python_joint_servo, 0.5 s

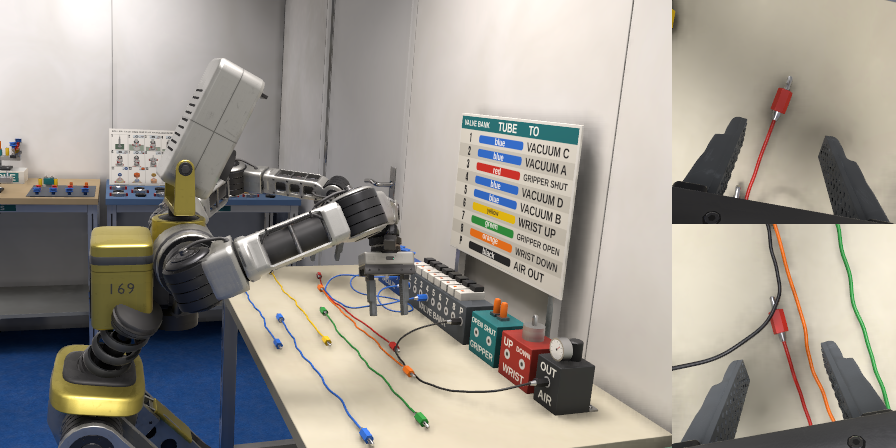R joints 115 8 -111 78 -71 99 -25, 467 -81 73, -2 -37 -93, -100 5 0, 58. L joints 118 55 -115 93 -93 99 -60, 469 386 73, 2 37 -93, 100 -5 0, 58. Torso joints 240. Base. Camera -87 -1348 521, 31 93 -19, 95 -31 6
right.servo_j([1.999, 0.148, -1.944, 1.360, -1.240, 1.733, -0.431])
right.gripper.move(0.058)
left.servo_j([2.065, 0.961, -2.016, 1.628, -1.623, 1.726, -1.044])
left.gripper.move(0.058)
torso.move(0.240)
base.move(0.000, 0.000, 0.000)

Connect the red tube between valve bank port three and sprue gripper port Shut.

right.servo_j([2.001, 0.150, -1.973, 1.367, -1.219, 1.712, -0.386])
right.gripper.move(0.061)
left.servo_j([2.050, 0.966, -2.022, 1.626, -1.626, 1.720, -1.007])
left.gripper.move(0.061)
